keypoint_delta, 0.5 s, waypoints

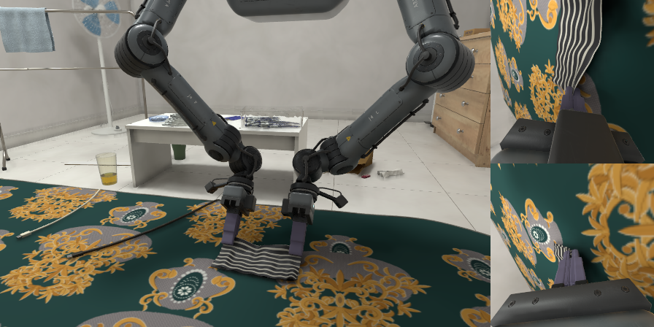R -44 410 721, -20 77 -61, 25 64 73, 3. L 110 409 669, -20 76 -61, 24 64 73, 3. Base. Camera 584, 0 29 96, 100 1 0

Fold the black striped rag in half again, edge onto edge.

R503501512497490490504509511 L504501511505510512497490490
